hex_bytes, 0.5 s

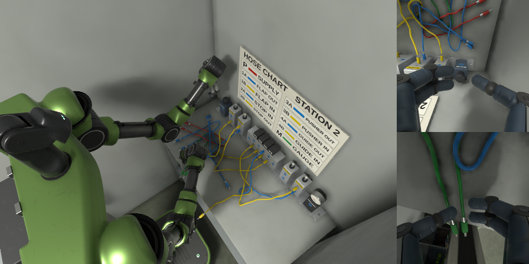R -164 1257 564, 0 100 0, 84 -1 -54, 15, tips 0 -17 129, 12 16 130, -12 15 130. L -41 995 859, 0 100 0, -54 0 84, 24, tips 0 21 130, 12 -20 131, -12 -20 131. Base. Camera 1277, -8 85 52, 100 10 0

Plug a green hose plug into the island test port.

80180F8D1800800800E558007EC812800806814800803811800800800800800800CF8800800800800800800800800800800800800
